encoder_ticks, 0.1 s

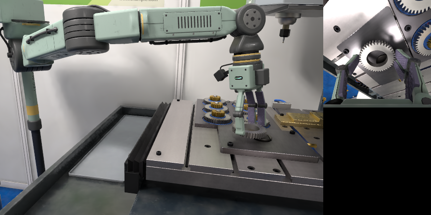R joints 40 103 -93 58 -86 88 -128, 907 -146 898, 15 -10 -98, 57 82 1, 81. Torso joints 604. Base. Camera 774 -747 1111, -14 95 -29, 99 16 4
2503,3222,992,2704,1075,3048,593,81,604,0,0,2048

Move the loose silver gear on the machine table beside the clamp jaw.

2438,3211,986,2585,1065,3040,493,69,605,0,0,2048
